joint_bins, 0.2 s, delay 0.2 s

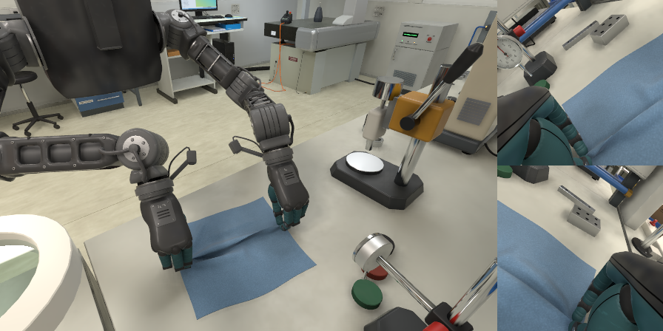R joints 67 25 -74 82 34 -78 70, 664 -104 13, 1 1 -100, 97 -23 1, 0, tips 16 40 122, 17 54 123, 6 44 69, -10 40 61. L joints 56 18 -48 68 36 -66 21, 715 110 13, 0 0 -100, -97 24 0, 0, tips 16 -39 122, 17 -55 123, 7 -44 69, -10 -40 61. Torso joints 295. Camera 985 -206 450, -64 52 -57, 63 78 0

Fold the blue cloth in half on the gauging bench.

130 128 129 129 129 126 127 0 128 120 130 127 135 130 128 128 130 128 128 131 130 128 129 129 129 125 127 0 127 131 129 127 125 129 128 128 128 128 127 127 128
